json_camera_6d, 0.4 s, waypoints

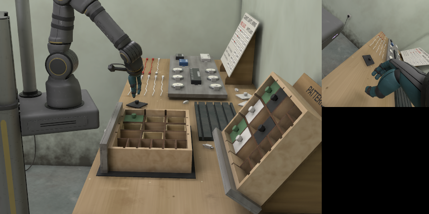R -100 -54 1667, 0 94 35, 16 -35 92, 30, tips 13 18 104, 18 61 105, 3 61 105. Base. Camera 593, 1 -95 -32
{"arm": {"position": [-0.100, -0.054, 1.667], "rotation": [-0.987, -0.055, 0.149, 0.159, -0.349, 0.924], "gripper": 0.030, "thumb": [0.013, 0.018, 0.104], "index": [0.018, 0.061, 0.105], "middle": [0.003, 0.061, 0.105]}, "base": [0.000, 0.000, 0.000]}

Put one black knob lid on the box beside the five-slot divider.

{"arm": {"position": [-0.104, -0.087, 1.828], "rotation": [-0.933, 0.104, -0.345, -0.360, -0.326, 0.875], "gripper": 0.030, "thumb": [0.013, 0.018, 0.104], "index": [0.018, 0.061, 0.105], "middle": [0.003, 0.061, 0.105]}, "base": [0.000, 0.000, 0.000]}
